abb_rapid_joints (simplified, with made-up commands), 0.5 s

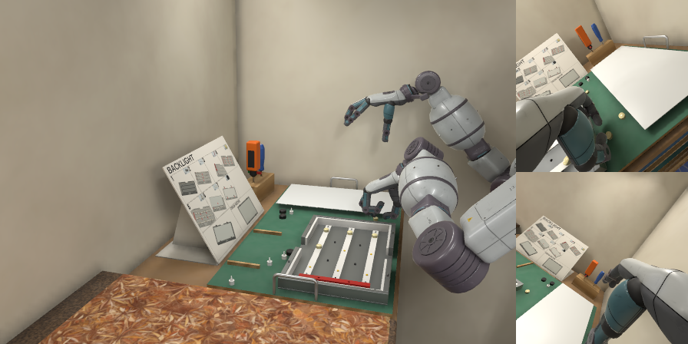R joints 18 31 29 124 46 -82 -6, 585 -481 275, 38 3 -93, 92 8 38, 119, tips 21 -14 152, 30 130 154, 6 130 155. L joints 52 6 -75 106 7 -97 71, 511 -235 41, 0 0 -100, -99 13 0, 7, tips 24 -39 133, 26 -78 135, 9 -55 92. Torso joints 554. Base. Camera 444 1195 599, 30 -91 -28, -95 -31 -1
T_ROB_R: MoveAbsJ [17.5,31.1,28.9,124.4,46.0,-82.0,-6.2], v10, fine, tool0;
T_ROB_R: g_MoveTo 119.0;
T_ROB_R: Set_thumb [21.3,-13.5,151.9];
T_ROB_R: Set_index [29.9,129.6,153.6];
T_ROB_R: Set_middle [5.8,130.3,154.5];
T_ROB_L: MoveAbsJ [52.0,6.0,-74.8,106.1,7.5,-97.1,70.5], v10, fine, tool0;
T_ROB_L: g_MoveTo 7.4;
T_ROB_L: Set_thumb [24.2,-38.6,133.5];
T_ROB_L: Set_index [26.1,-78.1,135.3];
T_ROB_L: Set_middle [8.9,-54.6,92.3];
Set_torso [553.8];
Set_base [0.0,0.0,0.0];

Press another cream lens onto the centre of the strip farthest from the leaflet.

T_ROB_R: Set_thumb [21.3,-13.4,152.0];
T_ROB_R: Set_index [30.0,129.5,153.6];
T_ROB_R: Set_middle [5.7,130.2,154.5];
T_ROB_L: MoveAbsJ [50.8,6.0,-75.6,104.5,6.2,-95.2,70.9], v50, fine, tool0;
T_ROB_L: Set_thumb [24.1,-38.7,133.4];
T_ROB_L: Set_index [26.4,-77.3,135.3];
T_ROB_L: Set_middle [8.9,-54.8,92.0];
